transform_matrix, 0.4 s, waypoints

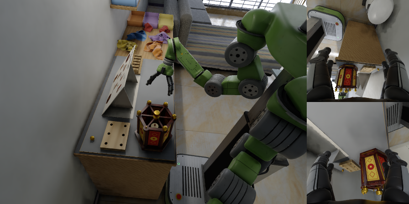R 400 -266 973, 18 38 -91, -91 42 -1, 126, tips 18 -74 147, 18 74 146, -18 74 147, -18 -74 146. L 385 444 945, 11 -48 -87, 97 23 0, 126, tips 18 74 147, 18 -74 147, -18 -74 147, -18 74 147. Base. Camera 417 472 1645, 1 -68 -74, -99 -10 8
right matrix: -0.380 -0.907 0.184 0.400 -0.822 0.422 0.383 -0.266 -0.425 -0.005 -0.905 0.973; gripper: 0.126; thumb: 0.018 -0.074 0.147; index: 0.018 0.074 0.146; middle: -0.018 0.074 0.147; ring: -0.018 -0.074 0.146
left matrix: -0.202 0.973 0.113 0.385 0.844 0.231 -0.484 0.444 -0.497 -0.003 -0.868 0.945; gripper: 0.126; thumb: 0.018 0.074 0.147; index: 0.018 -0.074 0.147; middle: -0.018 -0.074 0.147; ring: -0.018 0.074 0.147
base: 0.000 0.000 0.000

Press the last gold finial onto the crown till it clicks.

right matrix: -0.380 -0.907 0.183 0.400 -0.821 0.422 0.384 -0.266 -0.425 -0.005 -0.905 0.973; thumb: 0.018 -0.075 0.146; index: 0.018 0.074 0.147; middle: -0.018 0.074 0.146
left matrix: -0.303 0.939 0.162 0.421 0.820 0.343 -0.459 0.412 -0.486 -0.006 -0.874 0.941; gripper: 0.108; thumb: 0.018 0.061 0.147; index: 0.018 -0.061 0.147; middle: -0.018 -0.061 0.147; ring: -0.018 0.060 0.147
